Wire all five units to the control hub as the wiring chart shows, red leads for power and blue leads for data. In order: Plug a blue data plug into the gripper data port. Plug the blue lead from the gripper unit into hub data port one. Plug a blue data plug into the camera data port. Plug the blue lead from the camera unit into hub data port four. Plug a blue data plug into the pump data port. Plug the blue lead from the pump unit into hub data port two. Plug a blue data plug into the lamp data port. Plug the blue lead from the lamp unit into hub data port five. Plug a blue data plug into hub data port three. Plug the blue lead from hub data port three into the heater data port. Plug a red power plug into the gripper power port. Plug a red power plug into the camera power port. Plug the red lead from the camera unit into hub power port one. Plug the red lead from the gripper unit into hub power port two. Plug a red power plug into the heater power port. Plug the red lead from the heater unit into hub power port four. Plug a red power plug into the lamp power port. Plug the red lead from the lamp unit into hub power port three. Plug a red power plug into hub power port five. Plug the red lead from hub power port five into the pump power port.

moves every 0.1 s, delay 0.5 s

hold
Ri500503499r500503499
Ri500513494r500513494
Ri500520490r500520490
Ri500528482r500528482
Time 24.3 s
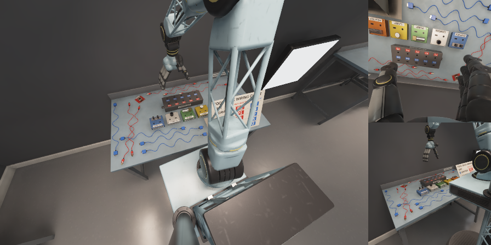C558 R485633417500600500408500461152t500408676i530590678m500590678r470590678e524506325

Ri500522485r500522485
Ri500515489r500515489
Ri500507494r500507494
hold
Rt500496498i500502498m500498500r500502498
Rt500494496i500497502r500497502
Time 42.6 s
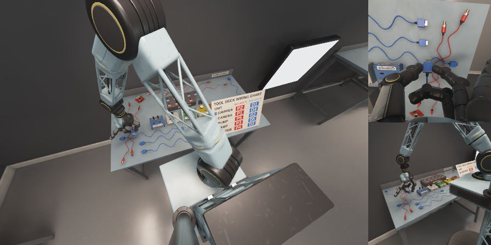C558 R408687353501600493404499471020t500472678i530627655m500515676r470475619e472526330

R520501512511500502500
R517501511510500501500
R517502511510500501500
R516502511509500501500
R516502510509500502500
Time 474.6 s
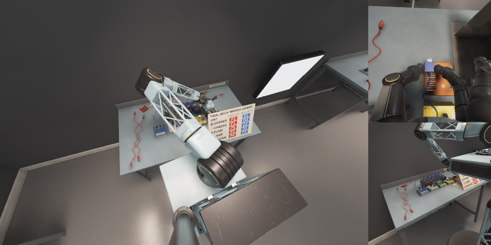C558 R573734436563575517526500403022t500476676i530610668m500521678r470610668e456605378

hold
hold
hold
R500501500
R500502501
R500502501
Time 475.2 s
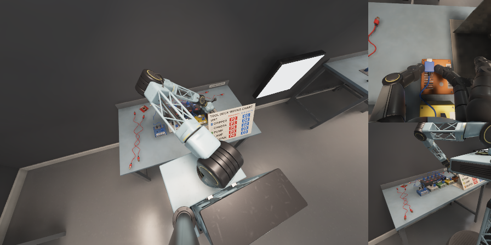C558 R573736434563576517526500403022t500476676i530610668m500521678r470610668e455607378

R500502500
R500502500
R501502500
R501502500
hold
R500502500
R500502500
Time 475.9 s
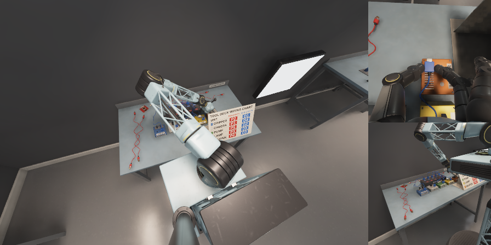C558 R573737434563576517526500403022t500476676i530610668m500521678r470610668e455607378

R500502500
R500502500
R500502499
R500500500
hold
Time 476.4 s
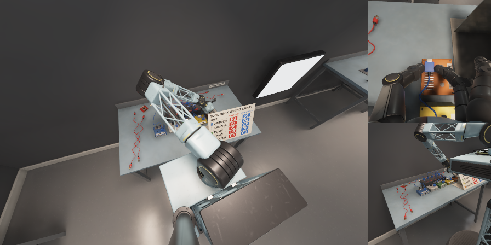C558 R573738434563576517526500403022t500476676i530610668m500521678r470610668e456608378

hold
hold
hold
hold
hold
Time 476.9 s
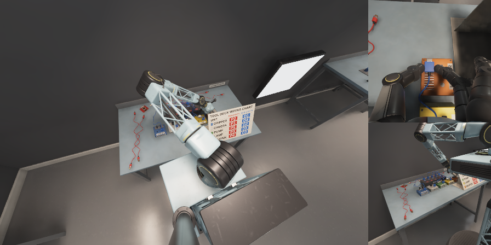C558 R573739434563576517526500403022t500476676i530610668m500521678r470610668e456609378

R500500499
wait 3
R500502500501500495500t500501500m500498500
R499503500502501491500t500499500m500499500
R497504499503501490500m500501500
R498504500503501490500
R500504500503501489500
R498503500503501489500
R498501500502500493500
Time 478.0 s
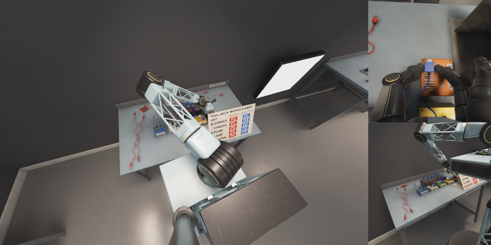C558 R573739434565574517526500403022t500476676i530610668m500521678r470610668e452613376

R500500501501500497500
hold
hold
Rm500499500
Rm500499499
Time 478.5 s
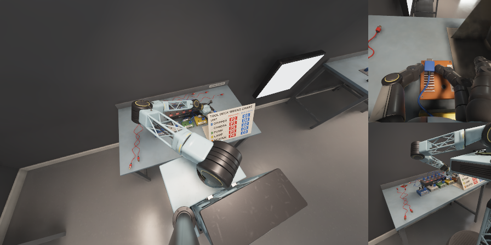C558 R572740434577561519524500403025t500475676i530610668m500522678r470610668e437645358

Rt500501499i500514489m500498499r500515489
Rt500504499i500512491m500493498r500512491
Rt500508498i500503498m500489497r500502498
Rt500509498i500492506m500487496
Ri500492506r500494505
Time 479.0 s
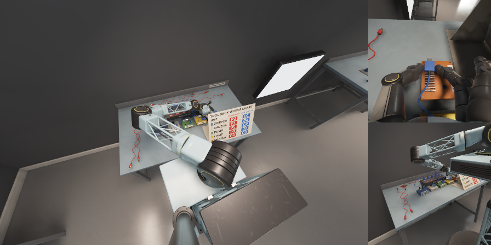C558 R572740434579558519523500403025t500475676i530610668m500523678r470610668e437650355

Ri500492506m500487496r500497502
Rt500508497i500492505r500499501
Ri500492505r500498501
Ri500492505r500497502
Ri500492505r500497502
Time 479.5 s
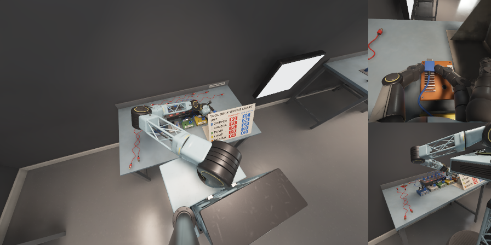C558 R572740434579558519523500403021t500476676i530617663m500521678r470613667e437650355

Ri500492504r500496502
hold
R500495500498498501500
R500489500496496502500i500497501r500496502
R501484501494494504500t500509497m500486495r500495503e506455519
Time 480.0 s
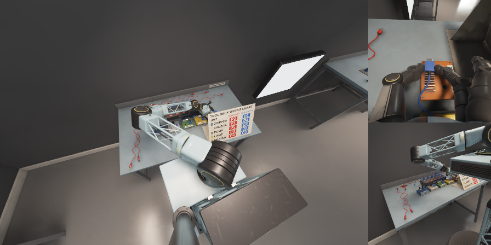C558 R572740434579558519523500403021t500477675i530606671m500521678r470609669e437650355

R501482501492493505500t500511496m500482493r500495503
R501484500490493505500t500513495m500479491r500496502
R501489499489492506500t500515494m500476490r500498501
R502493498489492507500t500517493m500473488
R503495498489491507500t500518493m500472487r500499500
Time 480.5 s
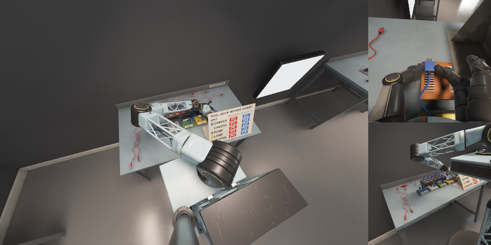C558 R573739434579559520525498403021t500477675i530597675m500521678r470604672e437644358

R503497497488491507500
R502497498488491507500m500472488r500499500
R502497499488491507500r500497501
R503497499488491507500
R503498499489491507500
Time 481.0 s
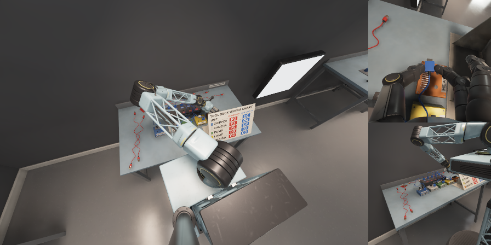C558 R573732434570569519539486409020t500477675i530595676m500520678r470598675e448613371

R502498498489491507500
R503497498488490507500
R503497499488490507500
R503498499488491507500
R503498499488491507500
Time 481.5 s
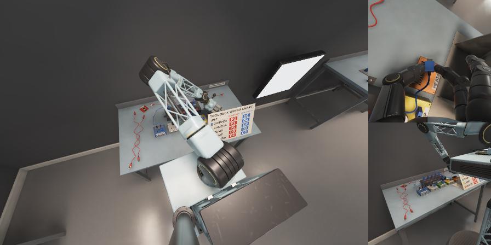C558 R574731433557581513558471424020t500477675i530595676m500520677r470595676e466591382

R502498498488491507500
R503497498489491507500e531486506
R503497499489491507500
R503498499488491507500
R502499499488491507500
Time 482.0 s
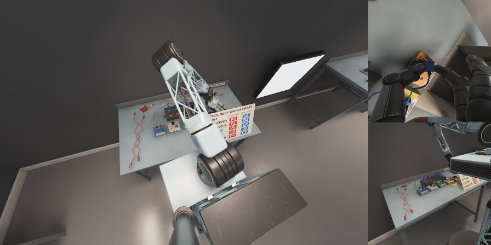C558 R575730432545589504574465443020t500477675i530595676m500520677r470595676e483578387

R502500499488491507500
R502502499488491507500t500512496i500499501m500480492r500499500
R502504499488491507500t500514495m500478491
R502505499488491507500t500508498i500498501m500486495
R502505500489491507500t500507498i500499500m500488496
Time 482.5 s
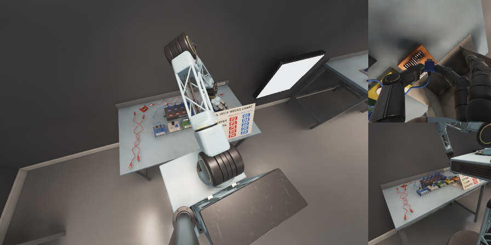C558 R576728431535593492587465464020t500477675i530595676m500520677r470595676e497573391

R503506499489491507500
R502506499488490507500t500509497m500486495
R501506499488490507500i500501500r500501500
R502505500489491506500
R502506499489491506500t500508498m500488496
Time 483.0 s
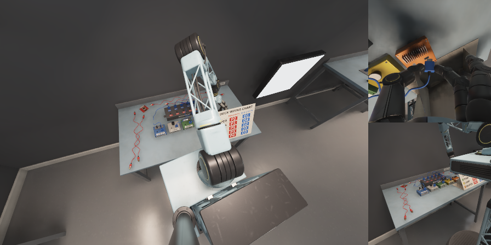C558 R577730430526594476595471487020t500477675i530594677m500520678r470594676e508575394

R502506499488491507500
R502506499488491507500
R501506499490491506500t500508497
R501504499491493504500
R501503499493495503500
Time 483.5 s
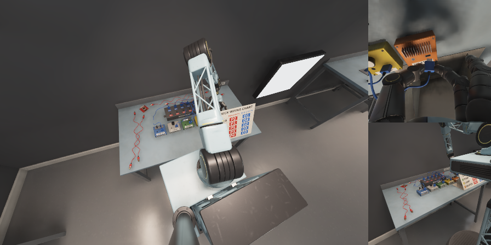C558 R577733429520590461598482510021t500476676i530594677m500520678r470595676e517582399

R501502499496497503500
hold
hold
R499500500
hold
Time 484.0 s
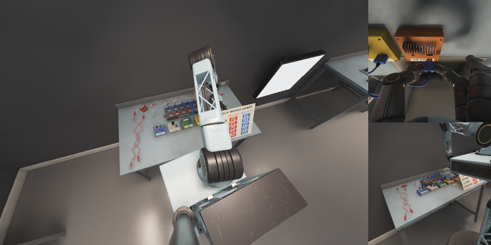C558 R578735429519583447596496528021t500477676i530594677m500521678r470595676e523591402

hold
hold
R500501500499500499500
R500503501
R500504501499499499500
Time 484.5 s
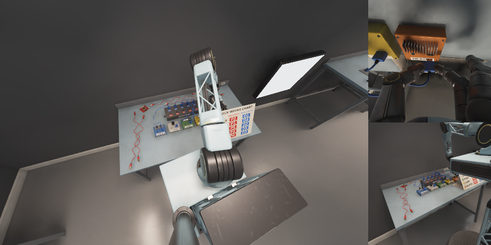C558 R578736428518581444595500530021t500477676i530594677m500521678r470595676e524593403

R500504501499499499500
R500504501
R501505501
R501504500
R500503499
hold
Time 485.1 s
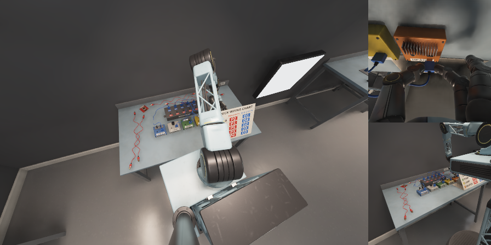C558 R578737428519580444595499530021t500477675i530594677m500521678r470595676e524595403

R500502500
R500502500
R500502500
hold
R500502500
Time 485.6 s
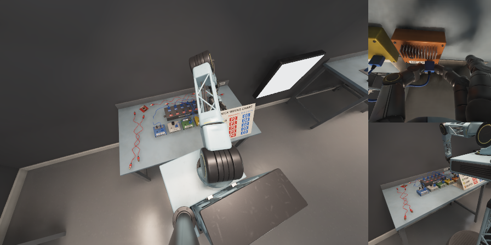C558 R579739429520580443595499531021t500477675i530594677m500521678r470595676e523597404

R500503500
R500503499t500509497m500486495
R500500500t500511496m500482493
hold
hold
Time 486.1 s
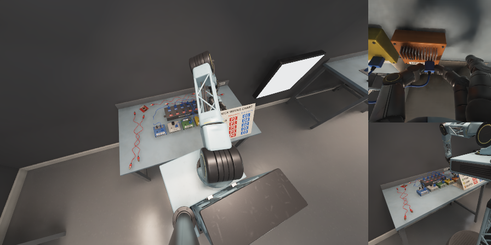C558 R579740429520580443595499531021t500477675i530594677m500521678r470595676e524598404

Rm500482493
hold
hold
Rt500509497m500485495r500499500
R500500499t500510497m500484494
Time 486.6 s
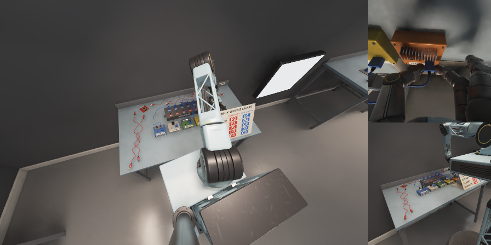C558 R578740429520580443595499531020t500477675i530594677m500520678r470595676e524598404

R500501500
R500502500r500501500
R500503500t500511496m500483493
R500503499t500513495m500479491
R500504499t500516494m500476490
Rt500518493m500472488
R500504499t500520492m500469486
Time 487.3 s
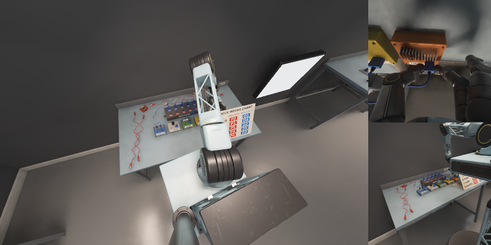C558 R578740429520580443595499531021t500477675i530594677m500520678r470594676e524598404

R501505499t500523491m500465483
R501505499
R500506499
hold
R501507499
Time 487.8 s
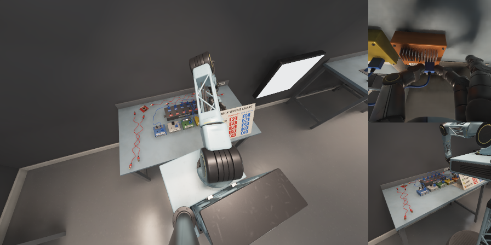C558 R578741429520580443595499531020t500477675i530594677m500520677r470595676e524599404

hold
R501508498
R501509498
hold
R501508498
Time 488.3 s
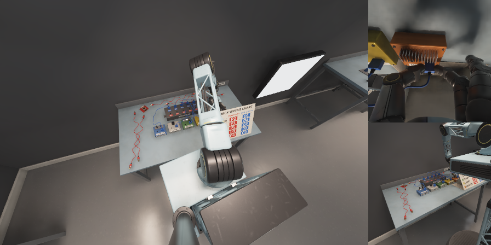C558 R578741429520580443595499531019t500478675i530594677m500520677r470595676e524599405

R501507498
R501508499
hold
R500501501
R500500500
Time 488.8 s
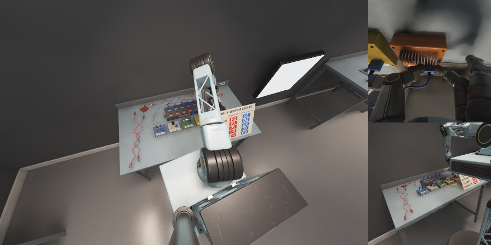C558 R579742429520580443595499531019t500478675i530594677m500520677r470595676e524600405

hold
hold
hold
hold
R500500500
hold
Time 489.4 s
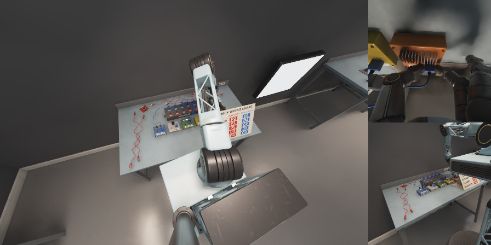C558 R578742429520580443595499531019t500477675i530594677m500520677r470595676e524600405

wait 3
Rt500513495m500479492
R500501500t500501500m500498500
R500501499t500499500m500501500
hold
Rt500499500
Rm500500499
Rt500496500m500503500
Rt500494500i500515492m500506500r500515492
Rt500494500i500517491m500506500r500519489
Rt500497500i500517490m500503500r500523485
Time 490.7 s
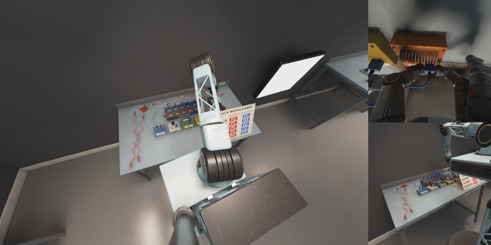C558 R578742429520580443595499531024t500476675i530594677m500523678r470595676e524599404

Ri500515490r500516489
Ri500512490r500511491
Ri500511491r500506495
R500499500r500502498
R500496502r500505496
R498490506501499500500
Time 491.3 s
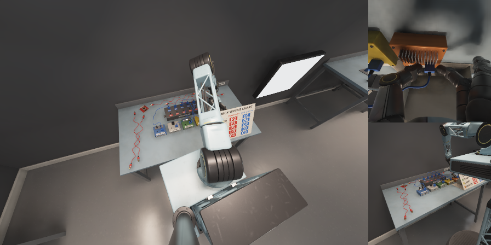C558 R578742429520580443595499531034t500470676i530608670m500528678r470609669e524600404

R496483511501498501500
R494475515501497501500r500501499
R492470517502496502500
R489468516504495503500
R486469513505493504500
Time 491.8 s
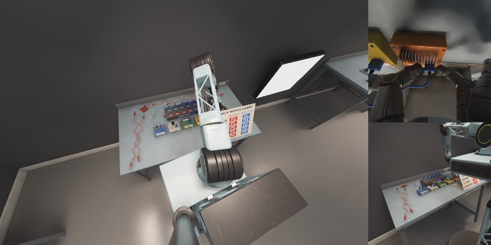C558 R578742429520580443595499531035t500470676i530624658m500528678r470621660e524599404

R483472508506490505500
R480475503507488506500
R480475500507488506500
R480476500508488507500
R479476501508487507500
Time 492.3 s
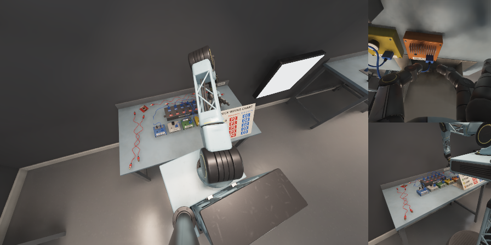C558 R576730436521582447593500536035t500470676i530624657m500528678r470625657e522589401

R479476500508487507500
R479476500508488507500
R480476500507488507500
R480476500507487507500
R480476500508488506500
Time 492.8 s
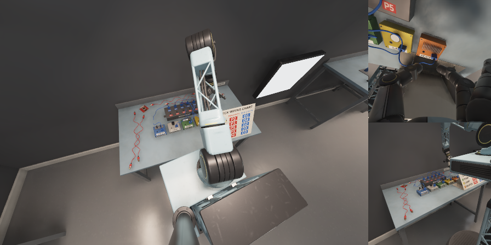C558 R565715439521591464583504556035t500470676i530624657m500528678r470625657e518567393

R481478500507489506500
R483481500506490506500
R488486501505492505500
R492491500503495503500
R497496499
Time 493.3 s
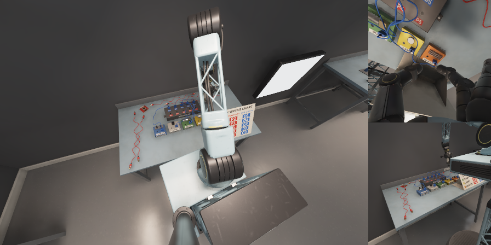C558 R553703440516597482566503575035t500470676i530624657m500528678r470625657e519548381

hold
hold
hold
R493499497500497502500t500501500
R486499493500494503500t500504500m500496500
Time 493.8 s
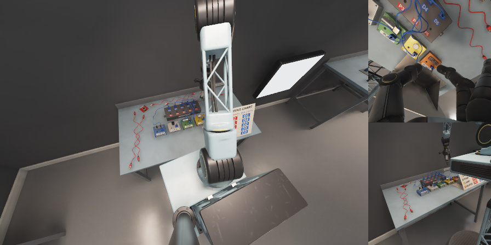C558 R546694440509599494553500585035t500470676i530624657m500528678r470625657e523536372

R480498488500490505500
R473498484500487506500
R470498482500485507500t500505499i500498501m500492498r500498502
R467499481500484508500t500501500i500501499m500500501r500500499
R466499481500484508500t500504499i500500501m500495499r500499501
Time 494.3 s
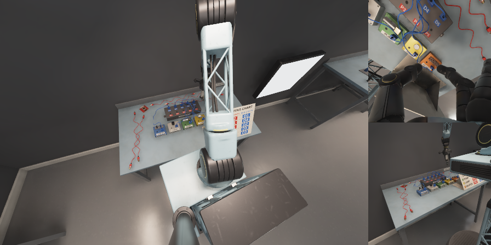C558 R544694440508600494551501586035t500470676i530624657m500528678r470625657e524536371

R466498481499484508500t500499500i500502499m500502501r500501499
R465497481499484508500t500499501r500504497
R466497481499484509500r500503497
R466498481500484509500r500501499
R467498481500484509500
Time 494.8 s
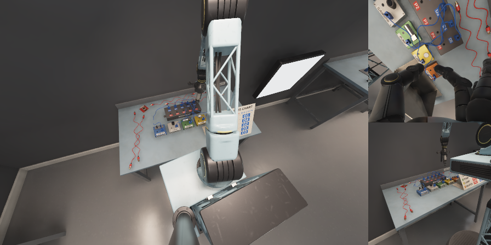C558 R530693432499600496529505596023t500475675i530623658m500521677r470624657e528530366

R466498481499484508500
R466498481499484508500
R466499481499484508500
R466498481499484509500
R466498481499484509500
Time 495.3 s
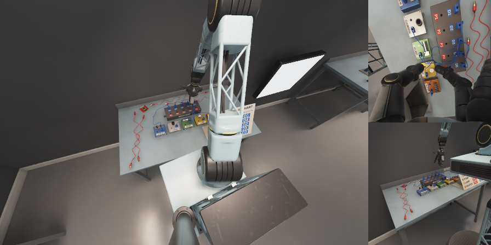C558 R511692422486599493498507600025t500474676i530625657m500523678r470625657e533527363

R466499481499484508500
R466500480498484508500
R466502479497484508500
R467507476495484507500
R467510473493485505500
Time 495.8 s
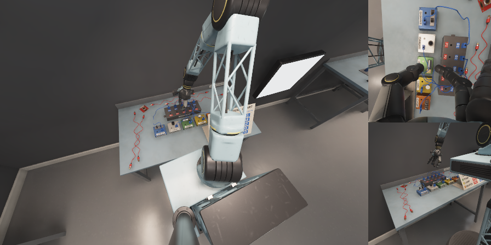C558 R492690412476596487467505594026t500474676i530625657m500523678r470625657e537527363

R466513472492485504500
R466513472492484504500
R467513471492484504500
R467512471492485504500
R467513470492484505500
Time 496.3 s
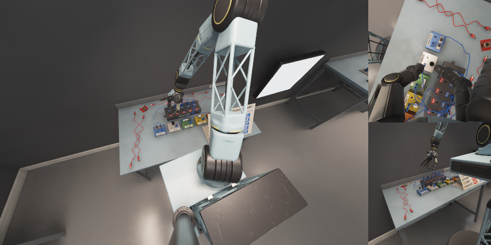C558 R476691402469592477442502582026t500474676i530625657m500523678r470625657e538532368

R467513471492484505500
R467513471492485504500
R466513471493485504500
R466513471493484504500
R467512471492484504500
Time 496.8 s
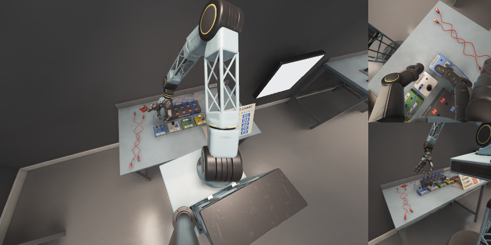C558 R456698384474584453419507558026t500474676i530625657m500523678r470625657e530545380

R467512471492485504500
R467513470492485504500
R467513469493484504500
R467515470493485504500
R469520470492486504500
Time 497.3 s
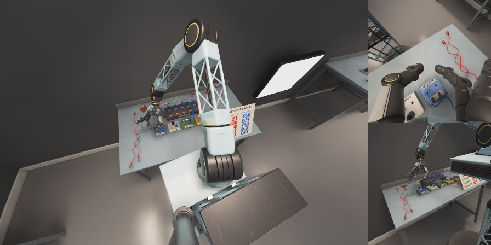C558 R439704368484575436405506531026t500474676i530625657m500523678r470625657e516561389

R473526470491487504500
R477532469491488503500
R479536469491489503500
R480538469490490504500
R481538471491491504500
